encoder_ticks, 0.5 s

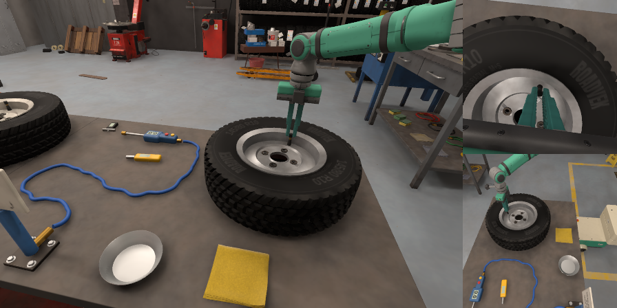R joints -3 79 -100 41 90 -75 -132, 773 296 151, 0 0 -100, -5 -100 0, 11. Camera 16 371 535, 82 15 -55, 19 -98 2
2014,2942,905,2516,3073,1199,548,11

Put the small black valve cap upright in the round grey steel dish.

2017,2948,894,2524,3083,1204,173,0
